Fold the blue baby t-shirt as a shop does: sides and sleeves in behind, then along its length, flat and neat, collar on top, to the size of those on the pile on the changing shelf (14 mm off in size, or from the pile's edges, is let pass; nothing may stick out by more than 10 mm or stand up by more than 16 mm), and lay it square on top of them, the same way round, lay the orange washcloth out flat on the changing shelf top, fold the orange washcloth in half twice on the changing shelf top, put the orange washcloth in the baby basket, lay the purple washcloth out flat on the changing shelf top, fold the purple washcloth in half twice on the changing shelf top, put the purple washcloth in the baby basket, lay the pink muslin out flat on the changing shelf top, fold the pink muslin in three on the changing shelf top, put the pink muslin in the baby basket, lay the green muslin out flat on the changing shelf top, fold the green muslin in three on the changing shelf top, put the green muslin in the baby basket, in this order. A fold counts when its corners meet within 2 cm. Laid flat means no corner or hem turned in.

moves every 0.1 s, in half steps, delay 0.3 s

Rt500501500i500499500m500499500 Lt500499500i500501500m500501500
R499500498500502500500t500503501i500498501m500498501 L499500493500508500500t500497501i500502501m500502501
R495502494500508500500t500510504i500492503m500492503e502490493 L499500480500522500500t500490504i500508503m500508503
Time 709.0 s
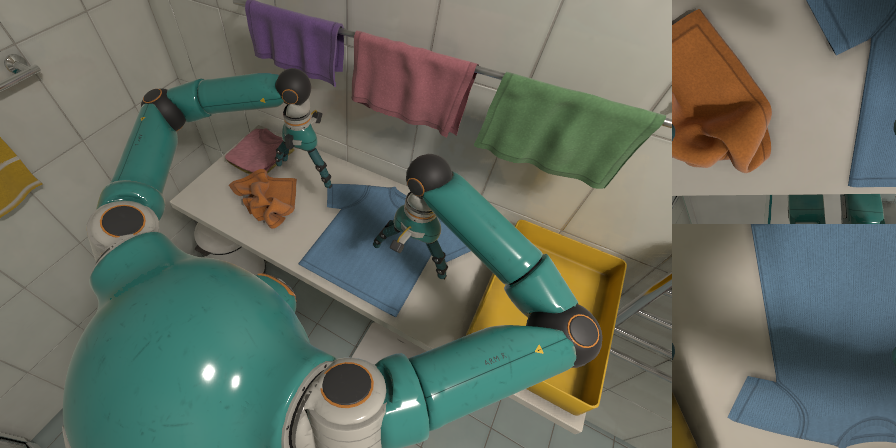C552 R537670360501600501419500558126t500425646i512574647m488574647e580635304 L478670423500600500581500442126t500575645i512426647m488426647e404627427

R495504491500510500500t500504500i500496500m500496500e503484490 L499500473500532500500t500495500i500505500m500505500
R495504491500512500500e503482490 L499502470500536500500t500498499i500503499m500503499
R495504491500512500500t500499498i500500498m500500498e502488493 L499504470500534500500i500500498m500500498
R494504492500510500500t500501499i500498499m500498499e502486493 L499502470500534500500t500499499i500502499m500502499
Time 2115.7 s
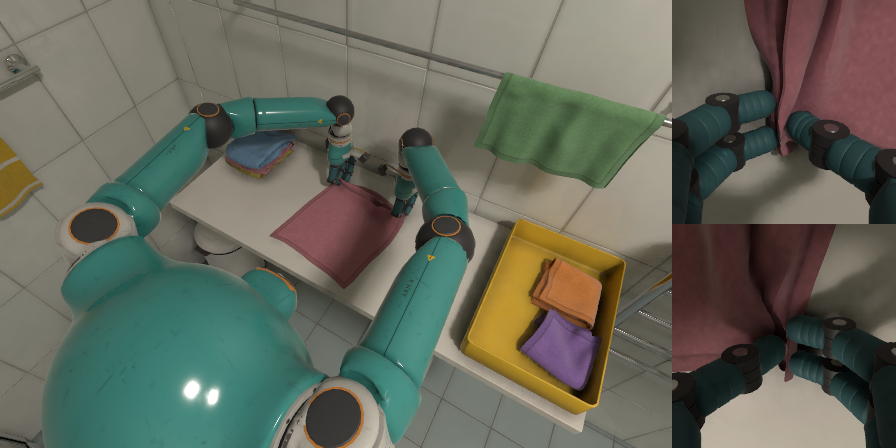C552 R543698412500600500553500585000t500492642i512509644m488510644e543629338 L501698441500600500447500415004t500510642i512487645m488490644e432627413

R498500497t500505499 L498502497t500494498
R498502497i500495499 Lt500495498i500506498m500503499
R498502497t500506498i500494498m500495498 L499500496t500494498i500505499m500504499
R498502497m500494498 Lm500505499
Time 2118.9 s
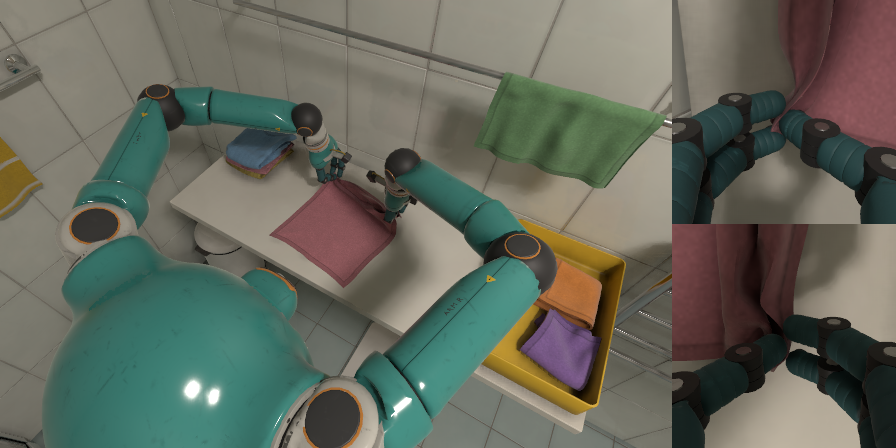C552 R537687405508595531551469580000t500493643i512508645m488508645e563617321 L496687436524595521449531419000t500506643i512493645m488494645e409618418

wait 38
R496498485511500494500 L490498490511500494500e479490499
R492496471521498488500 L481496479520500487500e458486498
R490496465526498487500 L476496473522502483500
R487502467524500488500 L477502475520502484500
R487506474520500489500 L479506481518500488500
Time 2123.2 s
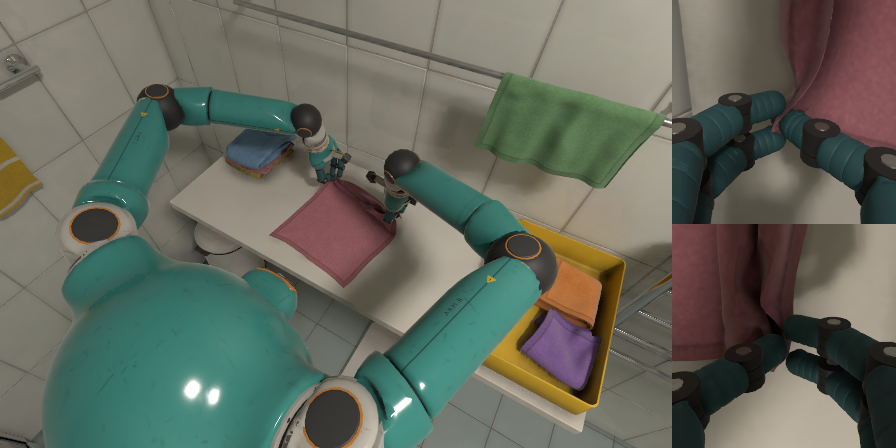C552 R537687403511593535550464579000t500493643i512508645m488508645e566616318 L495687435527593526450536421000t500506643i512493645m488494645e404617418

R488506479515500490500 L482506484517500489500
R489510480514500492500 L482510484514502489500
R489514480514500492500 L483514482513502490500
R488516482514498492500t500507497 L483516482514500492500
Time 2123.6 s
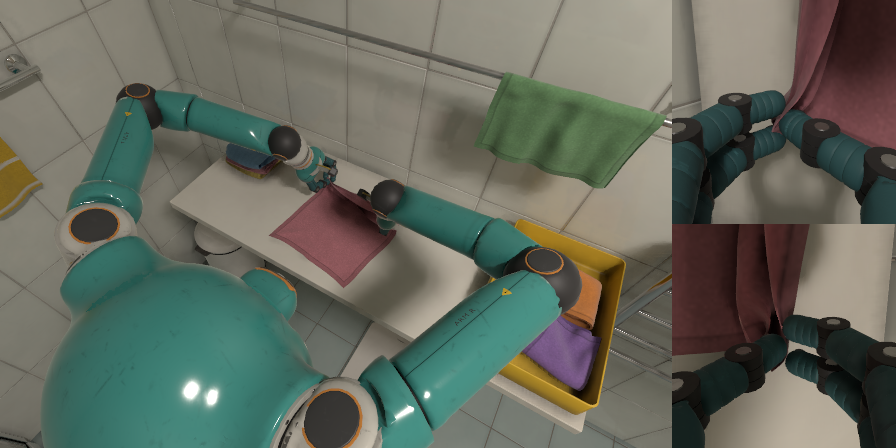C552 R534687398518585549546448572000t500493643i512507645m488508645e569616314 L491687431536585538454551427000t500506643i512492646m488494645e398618417

R485518481515498493500 L483516482514500492500
R485520481513500494500m500493498 L483520482511500491500
R485520481509500495500t500507497 L483520482508500494500
R484522480505500496500m500493497 L483522482505500496500
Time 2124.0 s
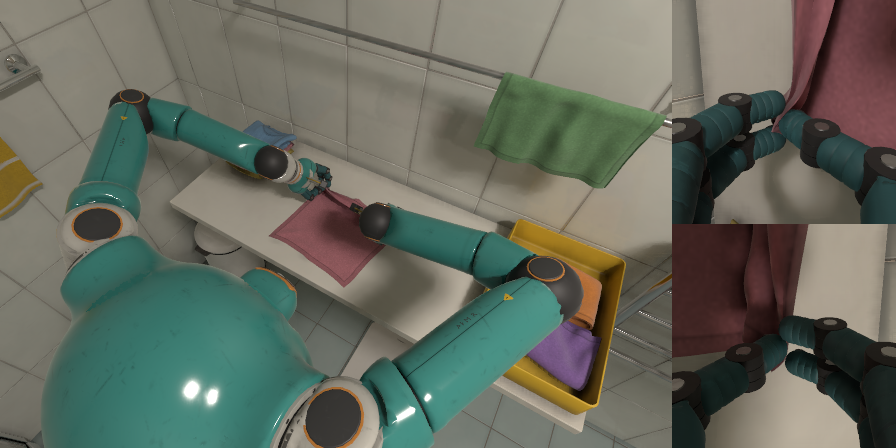C552 R532689394523578558542438567000t500493643i512505644m488508645e570619312 L488689427543578546458562434000t500506643i512492646m488494645e393621417

R485524481505500496500t500508497i500495499m500493497 L483524482506500498500
R490516487 L488518489
hold
Rt500509496i500495498m500492497
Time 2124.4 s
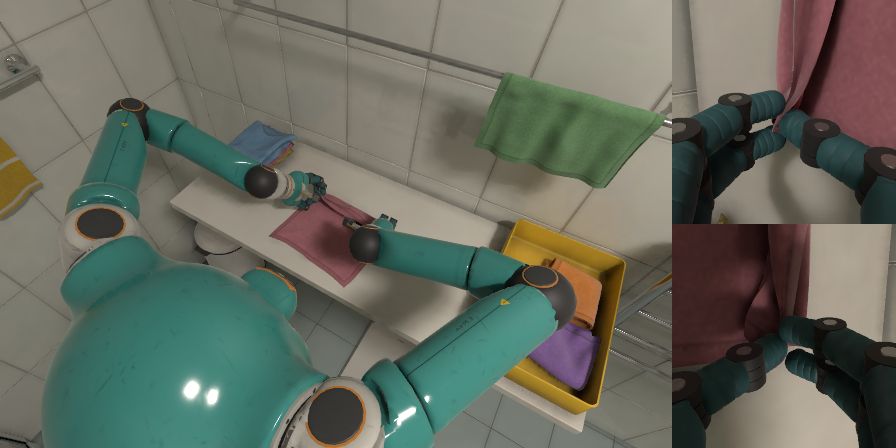C552 R528694390525572564539432562000t500493643i512505644m488508646e570626312 L484694423547572551462568438000t500506643i512492646m488494645e390627416

hold
Ri500494498 L501498502
L505490506497500502500
Rm500491497 L509482511494500505500
Rm500490496 L508480514492500506500
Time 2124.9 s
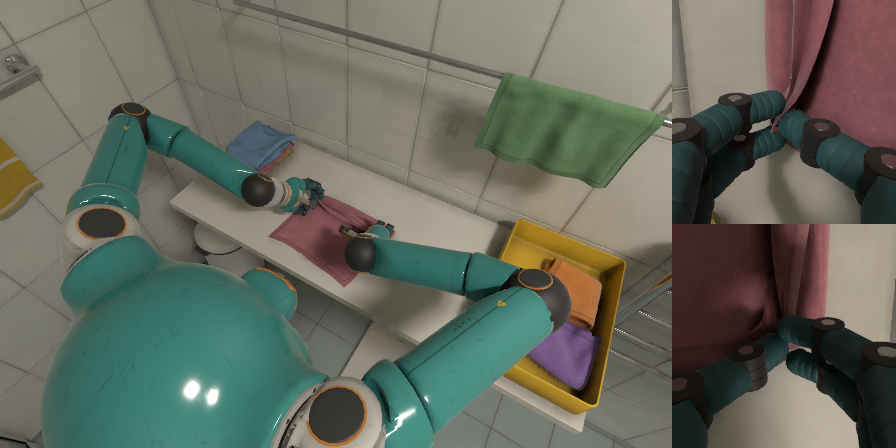C552 R527696389526571565539431561000t500494644i512505645m488508646e570627312 L483695422547571552462569439000t500506643i512492646m488494645e390628416

Rt500509496 L511480514494498505500e512472503
L512484516494498505500
L512490516492498506500
Ri500494497 L511494517492500506500
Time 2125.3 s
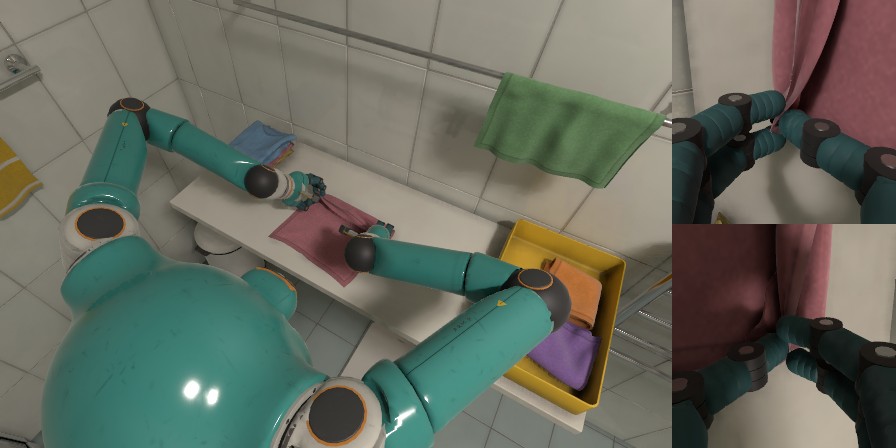C552 R527695389526571565538431561000t500494644i512504645m488508646e570627312 L485692424544575549460565436000t500506643i512493646m488494645e392623417

L512494518491500505500
L512496518491500505500
R502502499 L513498520494500505500
R502502499 L512498518494500505500
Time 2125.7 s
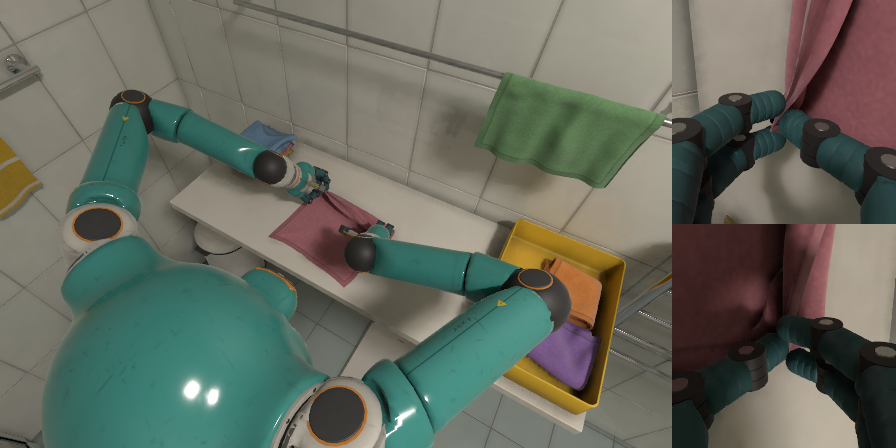C552 R527695389526571565538431561000t500494644i512504645m488508646e570627312 L488690427541580545457560432000t500506643i512493645m488494645e395620417

L511500517494500505500
L511504517495500504500
L510510515
L507514512
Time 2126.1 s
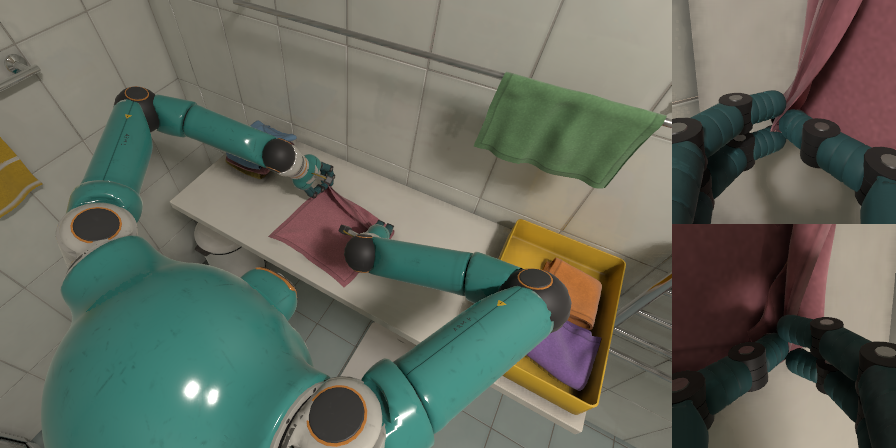C552 R527695389525571565538431561000t500494644i512504645m488508646e570627313 L491689430538583541456555429000t500506643i512493645m488494645e397619417

L505518509502500499500
L497516502508498497500
Rt500508496 L491512495512500493500
Rt500507497m500494498 L488508484515500490500
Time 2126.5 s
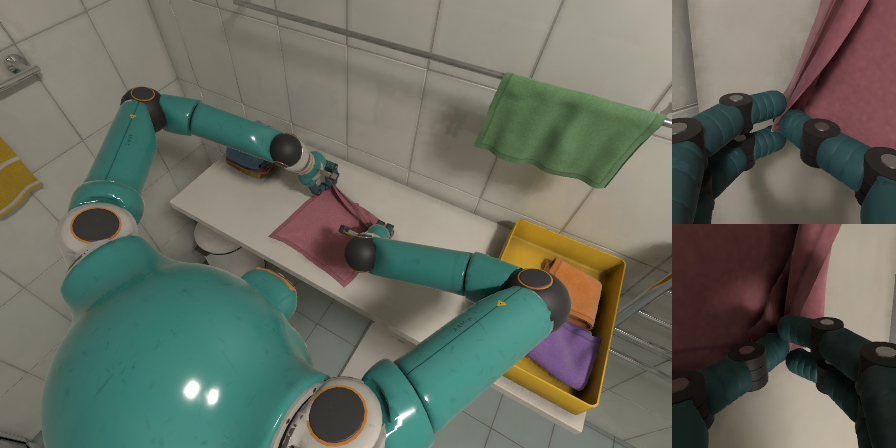C552 R527695389526571565538431561000t500494644i512505645m488508646e570627313 L493691433537584539455553428000t500506643i512493645m488494645e400621418

L486506483517500489500
L488508482514500492500
Ri500494498 L489508483511500494500
Rm500494497 L489508486508500494500
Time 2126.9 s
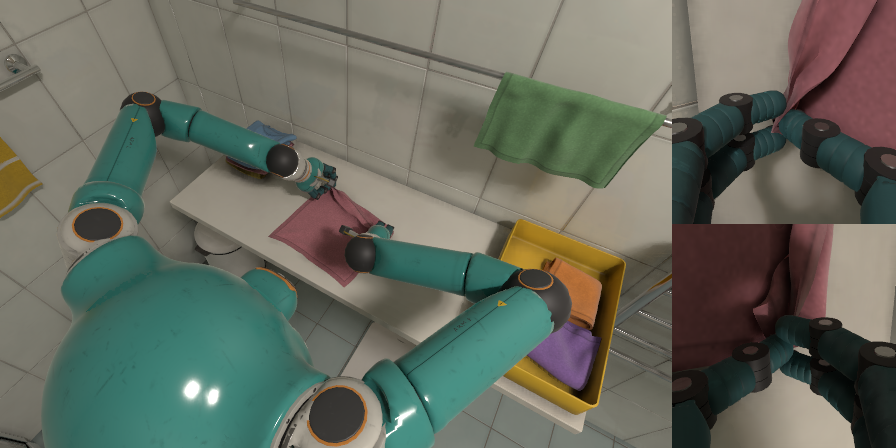C552 R527696388526571565538431561000t500497643i512503645m488504645e570627312 L491693432541578547458562433000t500506643i512493645m488494645e397624418

Rt500507496 L490508487506500495500
Rt500508496 L494506492
Ri500494497
hold
